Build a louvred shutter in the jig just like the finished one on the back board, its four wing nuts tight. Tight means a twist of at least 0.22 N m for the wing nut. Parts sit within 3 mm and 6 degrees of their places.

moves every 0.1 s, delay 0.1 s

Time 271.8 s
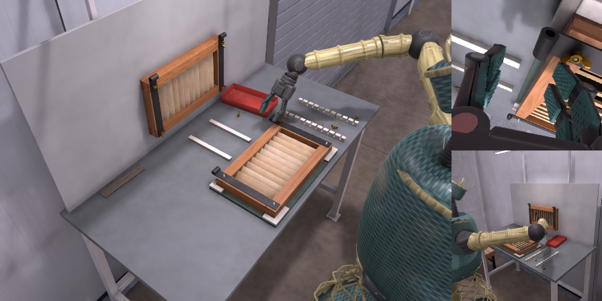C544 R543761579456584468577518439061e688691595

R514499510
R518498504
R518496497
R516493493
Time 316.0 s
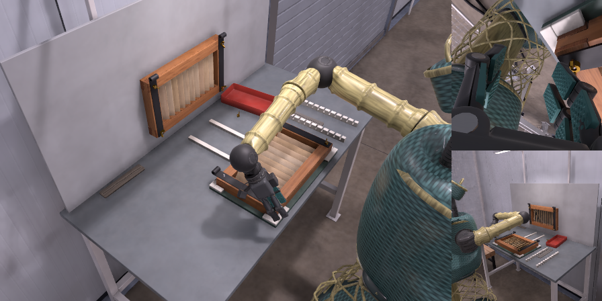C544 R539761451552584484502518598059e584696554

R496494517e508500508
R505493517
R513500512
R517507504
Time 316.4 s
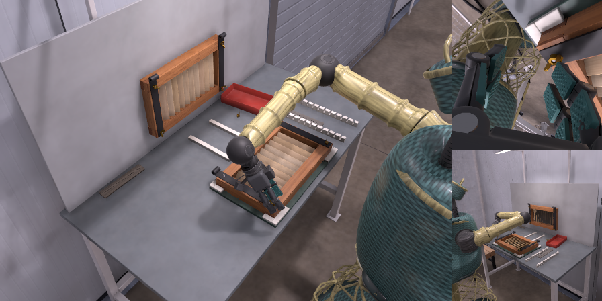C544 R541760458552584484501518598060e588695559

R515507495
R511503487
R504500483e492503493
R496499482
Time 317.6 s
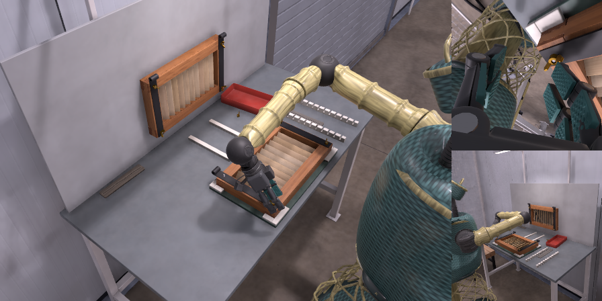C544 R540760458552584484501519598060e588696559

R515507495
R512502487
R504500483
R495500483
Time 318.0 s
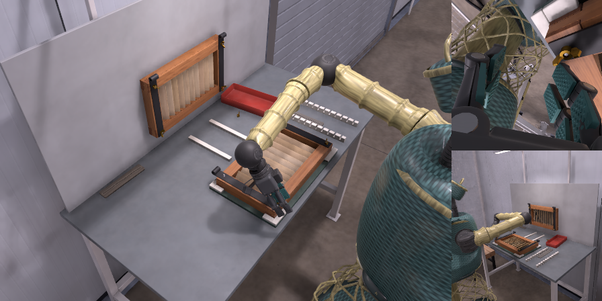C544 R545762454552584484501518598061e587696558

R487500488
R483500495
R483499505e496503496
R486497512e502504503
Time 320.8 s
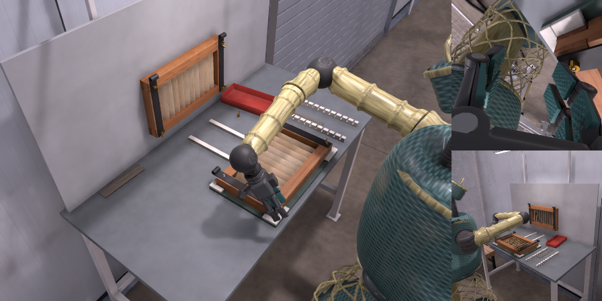C544 R539762452553584484501518598059e584696554

R495495516e508501509
R503492517
R504494511
R502498503
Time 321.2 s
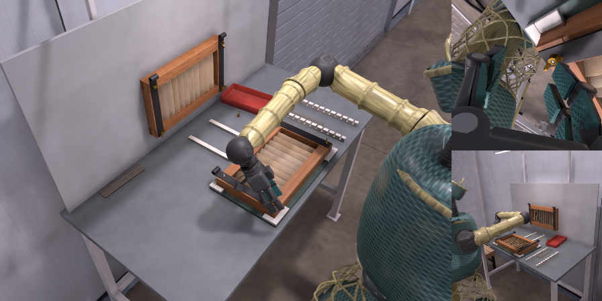C544 R539759458552584484501519598060e587696558

hold
hold
R509506501
R516510501
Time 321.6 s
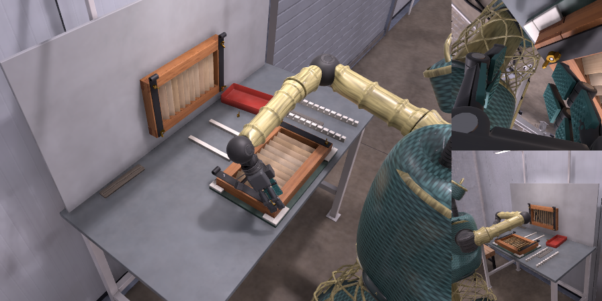C544 R540760458552584484501518598060e588696559

R516507495
R512502488
R503500483e492501492
R495500482e489504490
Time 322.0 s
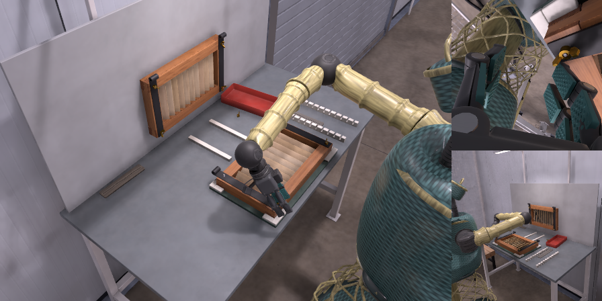C544 R545762454552584484501518598061e587696558

R487500487e487503487
R483500495e491502491
R483499505e496502496
R486497512e501500501
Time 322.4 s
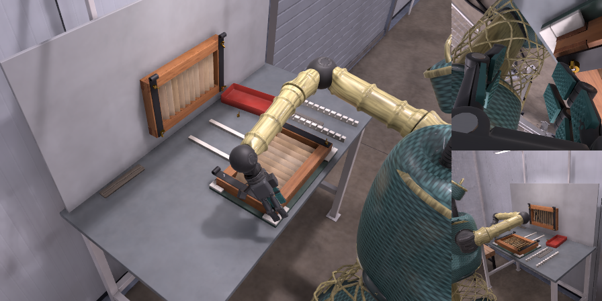C544 R539762452553584484501518598059e584697555

R496494516e508498508
R505493517
R513500512
R517508504
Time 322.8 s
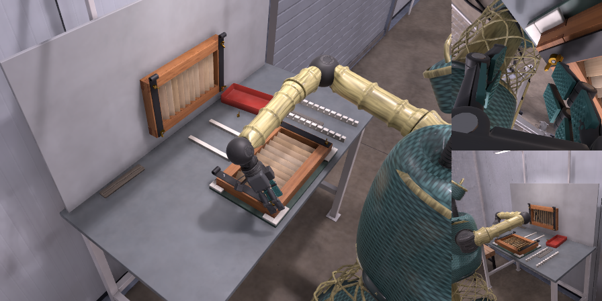C544 R541760458552584484501519598060e588696559

R515507495
R511502488
R503500483
R495500482e489503490
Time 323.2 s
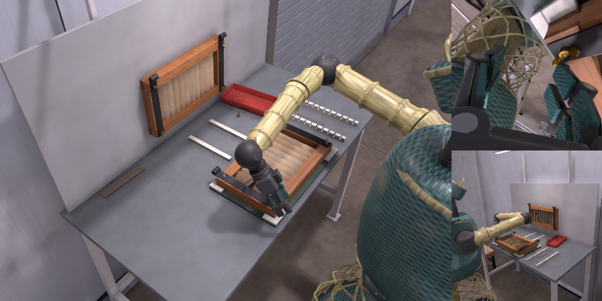C544 R545762454552584484501518598061e587696558

R488500487e489505490
R484500494e490503490
R483499504e496502496
R485497511e501500501
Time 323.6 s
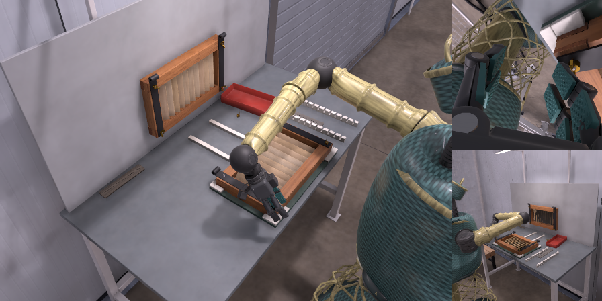C544 R540762451553584484502518598059e584697554

R494495517e508498508
R504493518e512497512
R505494512
hold
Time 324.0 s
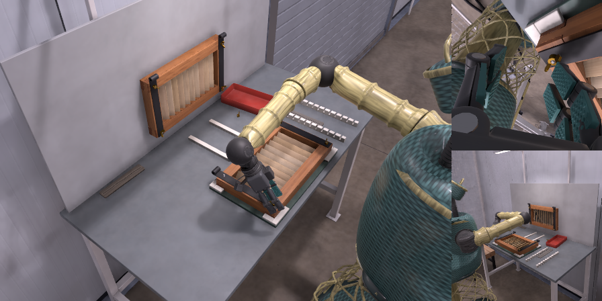C544 R539759458552584484501519598060e587696558

hold
hold
hold
R501500500
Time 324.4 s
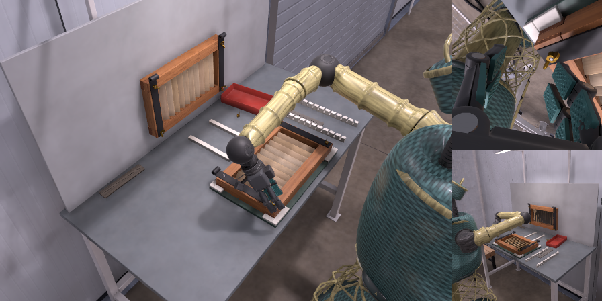C544 R539759458552584484501518598060e587696558

hold
R500500501
R500500501
hold
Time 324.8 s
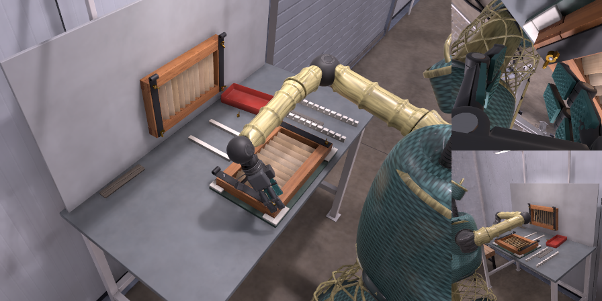C544 R539759458552584484501518598060e587696558

hold
R500490503501501500472
R499482509502503501500
R496487525506508502500
R493496540509513502500e521484515
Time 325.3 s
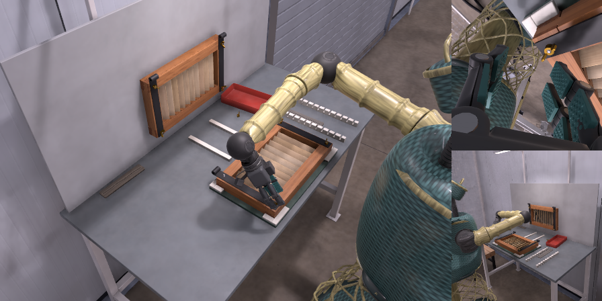C544 R539755461551585484504516599035e591690560

R491499548510516502500e525486518
R490500549510516502500e525486517
R490501550510516503500e524485515
R491502550510517503500e524486514
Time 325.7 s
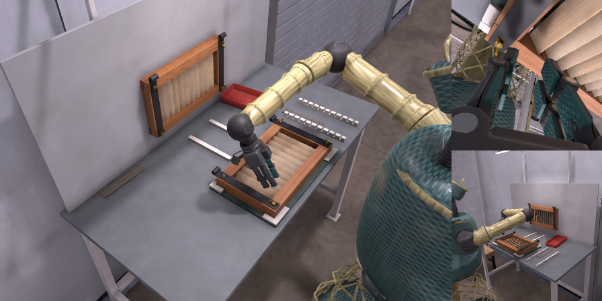C544 R534755482544589486528502596032e602684568

R491501550510517503500e523486512
R491501550510517503500e522488511
R491501549510517503500e520490510
R490501550509517503500e519491509
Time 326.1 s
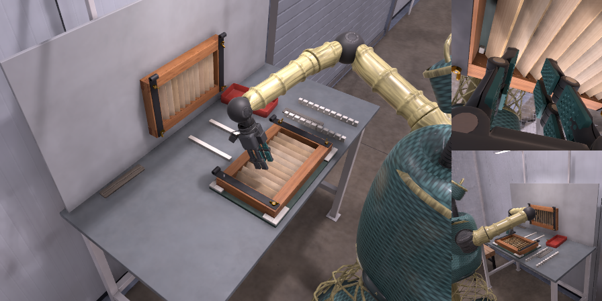C544 R530755505537592488553490584032e612679573

R490501550508518504500e520492509
R491501550508518504500e519493508
R491500549508518504500e516494507
R490501550508518504500e515496507
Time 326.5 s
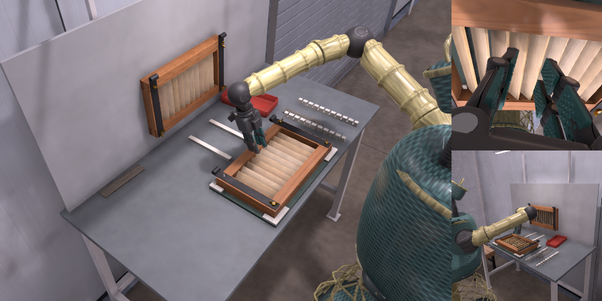C544 R526756527529595490574484565032e620677577

R490501550507518504500e513497506
R491502550507518504500e512498505
R491501549507518504500e511500505
R491501549506518505500
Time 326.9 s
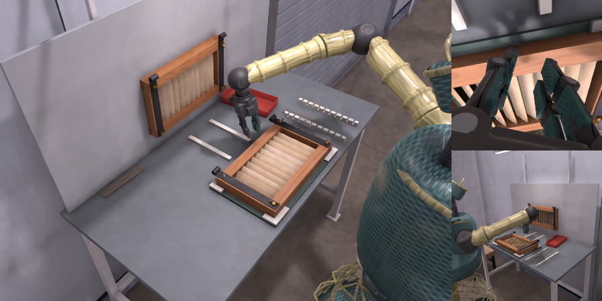C544 R521757549521598493590484540032e625676580

R490501550506519505500
R490501550505519505500e506501503
R490501549505519505500e505505504
R490501549505519505500e503505503
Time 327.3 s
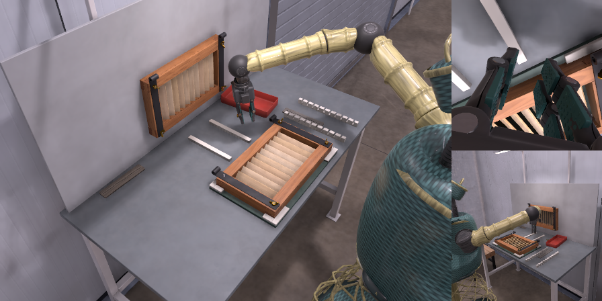C544 R517757572513599495599488511032e628677581

R490501550504518505500e502505502
R490502548503518505500e500507502
R491505546503518505500e499508502
R492509540503516505500e498510502
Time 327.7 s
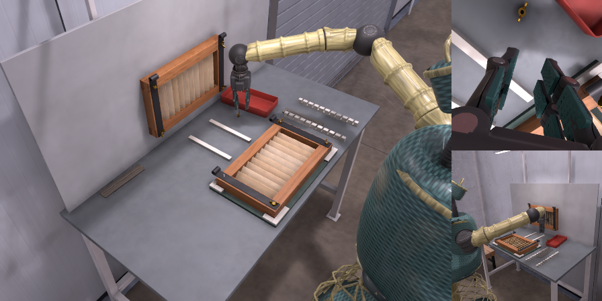C544 R512758594505600498598495482032e628680582

R494513527502510504500
R497515514502505502500
R498511504
hold
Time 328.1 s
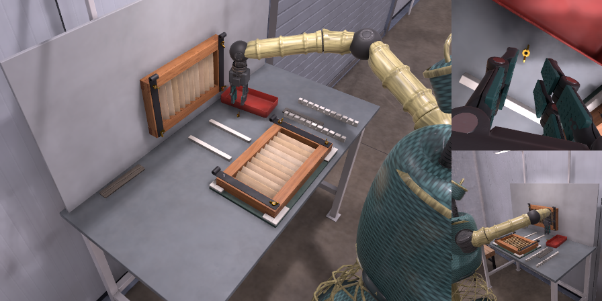C544 R511763605500600500595500468032e627684583

hold
hold
hold
hold
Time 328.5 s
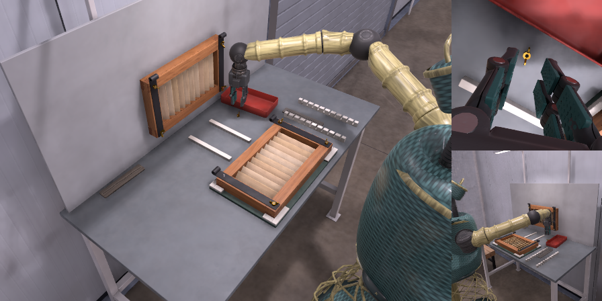C544 R510764605500600500595500469032e627684583

hold
R499499499
hold
R500500499
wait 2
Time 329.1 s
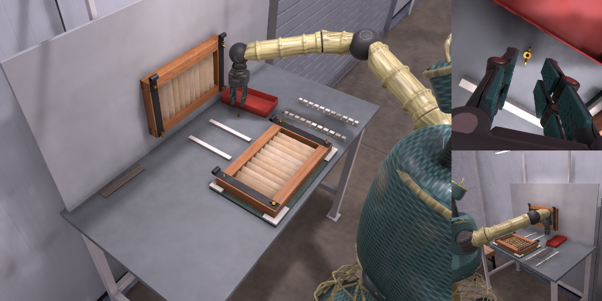C544 R510764604500600500595500469032e627684583

R500510500500500500484
R500522499500499500500
R500531499e498517503
R500533500500499500500e497519503
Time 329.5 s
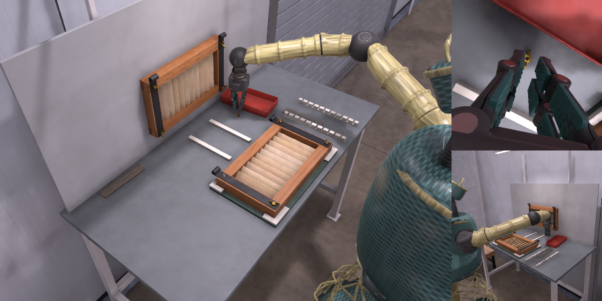C544 R510772604500600500595500469016e626688583

R500528500500499500500e497515502
R500518499
R501510499
hold
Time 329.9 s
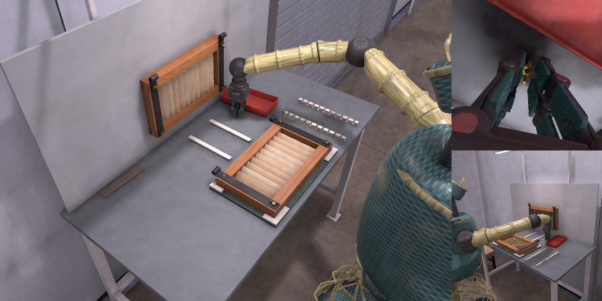C544 R510781604500600500595500470016e625693584

hold
R500499500500500500484
hold
hold
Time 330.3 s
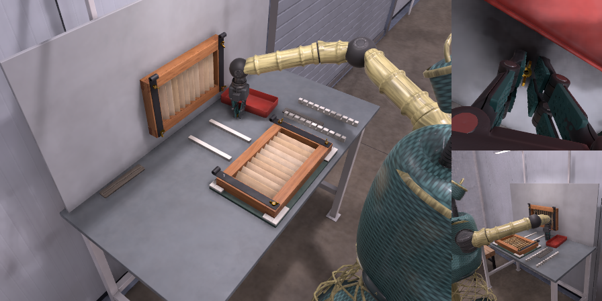C544 R510781604500600500595500470003e625693584

hold
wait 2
R499488499
R499475499
R500463499e504483498
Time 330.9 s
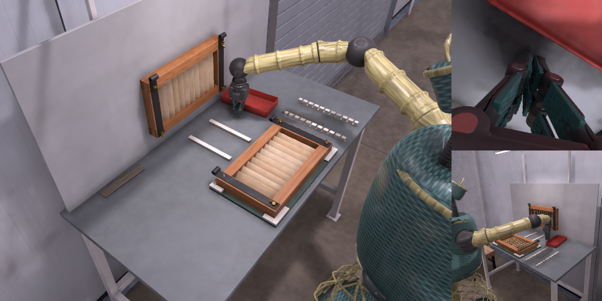C544 R510778604500600500595500470003e626689583

R500457497e505482498
R498456487e504478496
R497464473e501478495
R494478460e498483494
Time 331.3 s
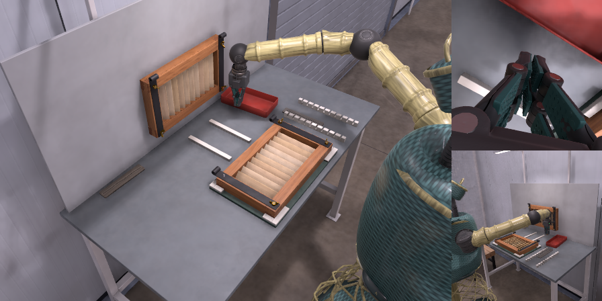C544 R510760600500600500595500470003e628680582

R492491452e495487494
R492499449e493491494
R492499449499499500500e491491493
R492499448e490492492
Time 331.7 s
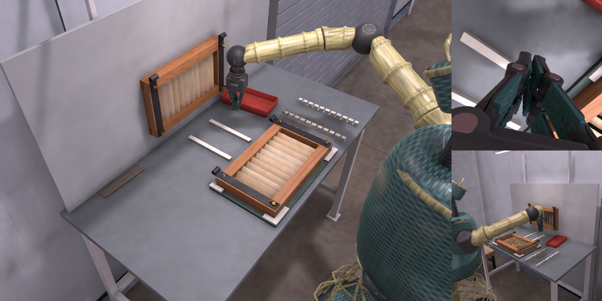C544 R507756579500600501596500470003e625675579

R492500448e488492491
R492501449e486492490
R492500450e485493490
R492499449e484493489
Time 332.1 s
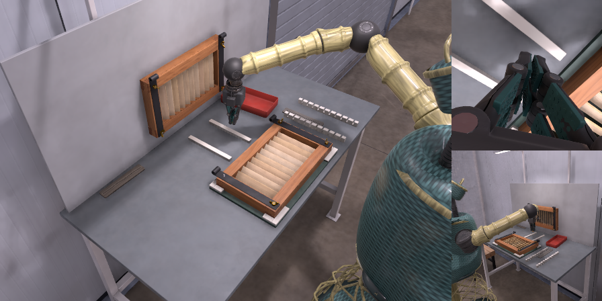C544 R504756557500600500596500471003e619671575

R493499449e483493487
R493500449e482493486
R492500449e480494485
R492499449e479494484
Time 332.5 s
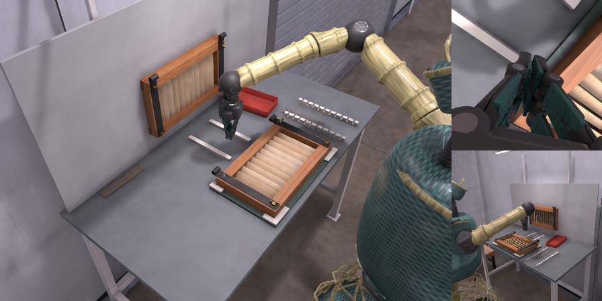C544 R501756534500600500596500471003e611668568

R492499450e479495483
R493500450e478495481
R493501449e478496480
R493504453500499500500e479498481
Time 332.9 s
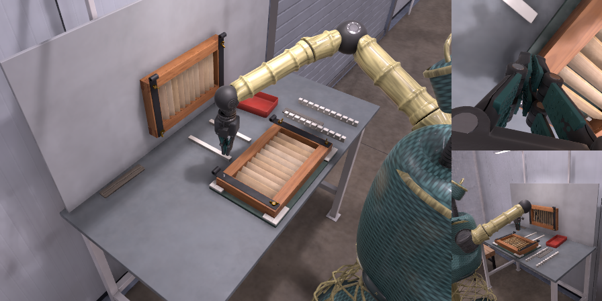C544 R498756511500600500596500471003e601665560

R494509460e481501484
R496514475
R498516488
R500510496
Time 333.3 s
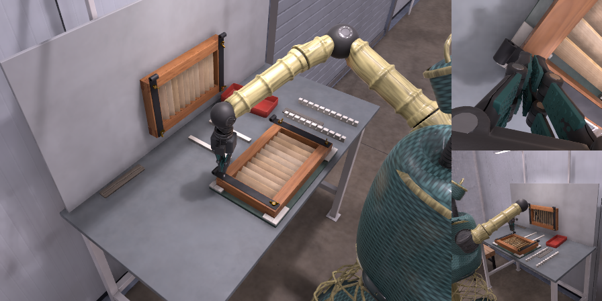C544 R495761497501600501596500472003e594667554

hold
hold
hold
R500502500
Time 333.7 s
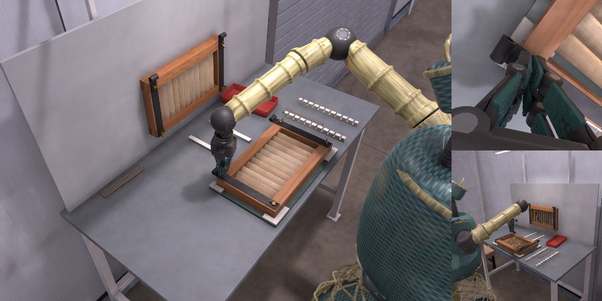C544 R495762496500600500596500472003e594667554

R500504500
R500504500
R500504500
R500505500
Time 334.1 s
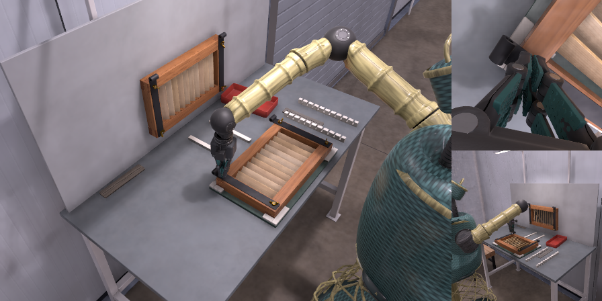C544 R495764496500600500596500472003e594668554

R500505500
hold
hold
R500501500499521500500e500497498
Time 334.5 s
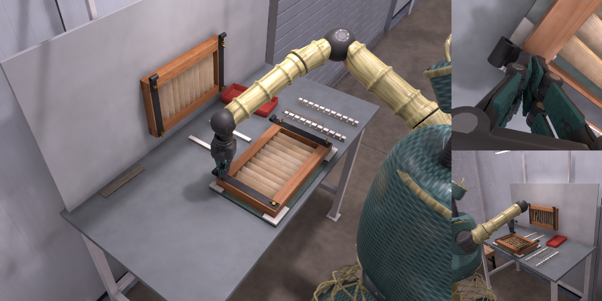C544 R495765496500600500596500472003e593668554

R500501500499541500500
R500501499500547500500e499484490
R499501499500547500500
R499501499500548500500e498482487
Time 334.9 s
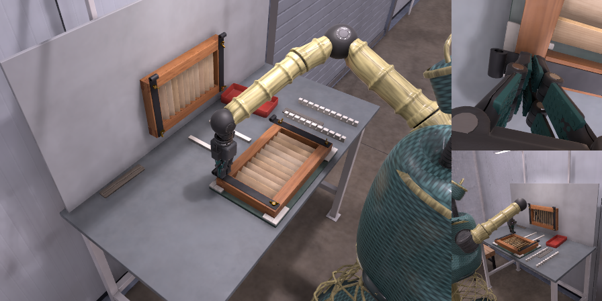C544 R495765496500600500564499424003e593661550

R499501499500544500500
R499499499500527500500
R499497499
hold
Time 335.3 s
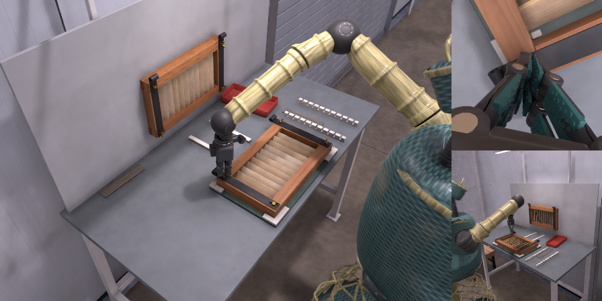C544 R495765496500600499518499402003e593656546

R500497500500500500500
hold
hold
R500498499500500500518
R500498499501500500540
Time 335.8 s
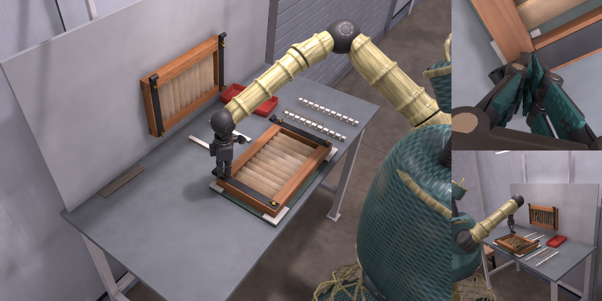C544 R495765496500600499518499402006e593656546

R500494499501500500540e501500501
R500492500500496500534e503501504
R500494501499477500500e503508509
R500496500500457500500e503516514
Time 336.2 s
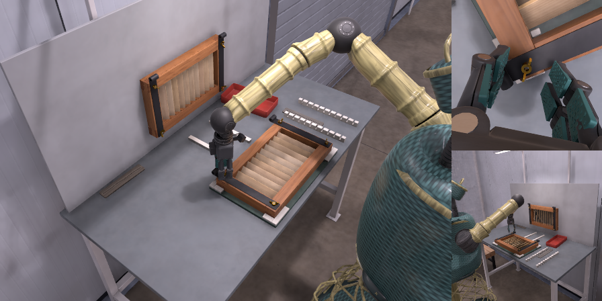C544 R495762496500600500533500406060e594657548

R500499500500449500500e502521515
R500499500500448500500
R500499500500447500500e501520513
R501499500500447500500
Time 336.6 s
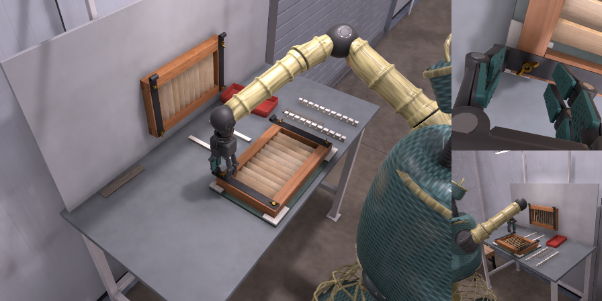C544 R495761496500600500591500458060e594666554

R501500500500448500500e501519511
R500499499500451500500
R498499498497469501500e501516508
R495498497493488501500
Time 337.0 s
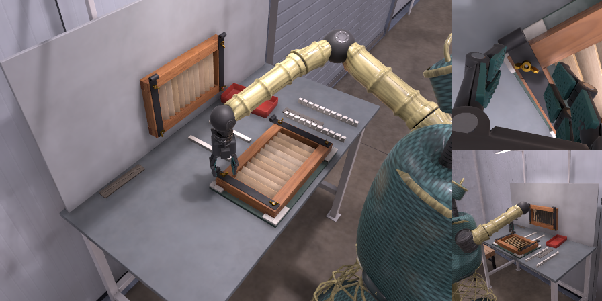C544 R495761496500600498597500524060e595673558

R493498495489497501500
R491498493486499501500
R490498492484499501500
R490498492483498501500e503533513
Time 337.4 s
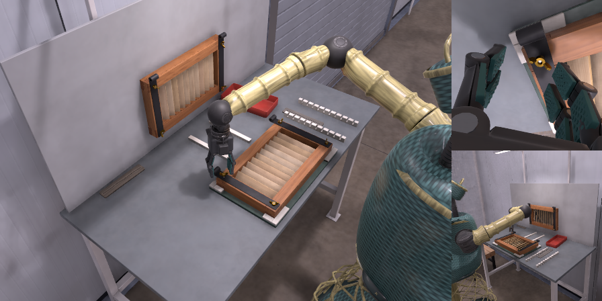C544 R491760493500598478596506527060e596683563

R490497493483498501500e503535512
R490497492483499501500e501534509
R491497492484499501500
R492499493486499501500
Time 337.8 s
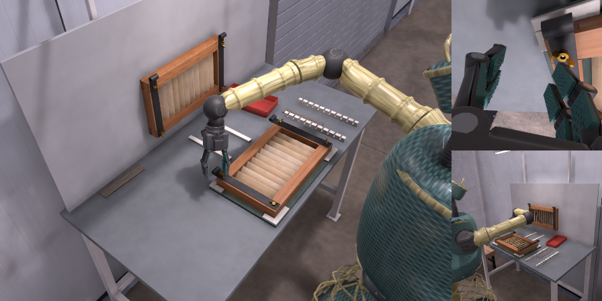C544 R487758489499589454595514526060e596697567

R494504495491499501500
R496509498495500501500
R496507505497500501500
R495503514
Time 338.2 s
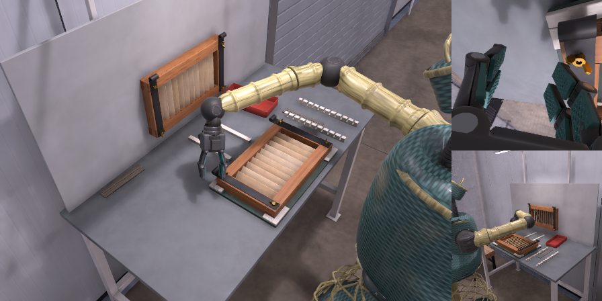C544 R485761489499584445595518526060e596704568

R500499518
R507498518e511502509
R515495510
R518492501
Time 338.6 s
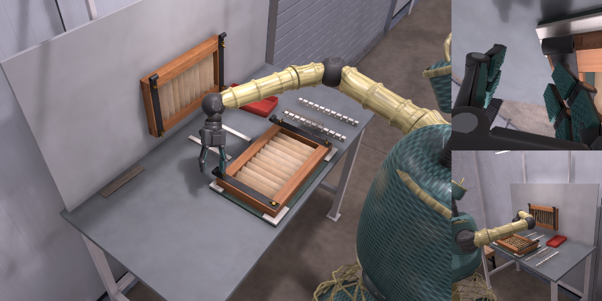C544 R487760495498584445595518525059e601705571

R515498491
R509507484
R500508483
R492503485
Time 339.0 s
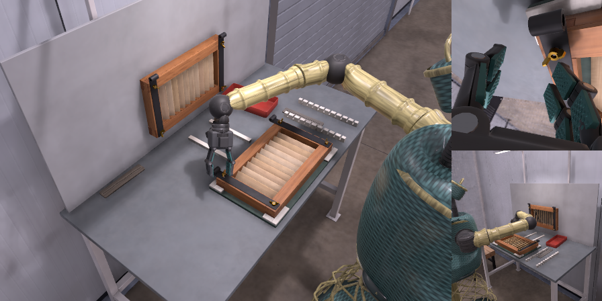C544 R491761490498584445595519525060e602704572

R486500491e485502489
R483499499e486506490
R484500508
R489501515
